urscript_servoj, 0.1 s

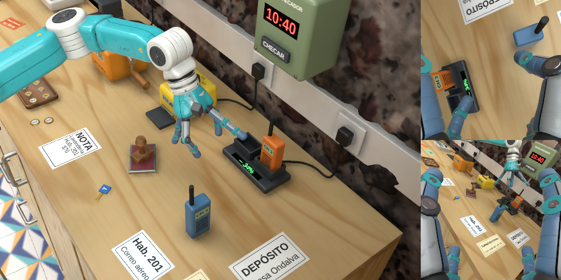R joints 41 24 4 110 105 -80 80, 422 -110 294, -2 100 -7, 94 0 -34, 126, tips 0 -73 123, 72 0 123, 0 72 123, -72 0 123. L joints 74 78 -54 91 -82 74 -80, 557 368 207, 40 -25 -88, -37 -92 9, 73, tips 0 43 123, 95 0 110, 0 -43 123, -90 0 114. Torso joints 454. Camera 662 -336 905, -10 71 -70, 99 16 2
servoj([0.7196, 0.4254, 0.0707, 1.9251, 1.8391, -1.3996, 1.3965]) # right
rq_move(0) # right
set_thumb([0.000, -0.073, 0.123]) # right
set_index([0.072, 0.000, 0.123]) # right
set_middle([0.000, 0.072, 0.123]) # right
set_ring([-0.072, 0.000, 0.123]) # right
servoj([1.2862, 1.3699, -0.9376, 1.5881, -1.4311, 1.2961, -1.3957]) # left
rq_move(108) # left
set_thumb([0.000, 0.043, 0.123]) # left
set_index([0.095, 0.000, 0.110]) # left
set_middle([0.000, -0.043, 0.123]) # left
set_ring([-0.090, 0.000, 0.114]) # left
set_torso([0.454])

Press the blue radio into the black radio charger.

servoj([1.2493, 1.3846, -0.9054, 1.6165, -1.3542, 1.2927, -1.5477]) # left
rq_move(107) # left
set_index([0.097, 0.000, 0.108]) # left
set_ring([-0.094, 0.000, 0.110]) # left
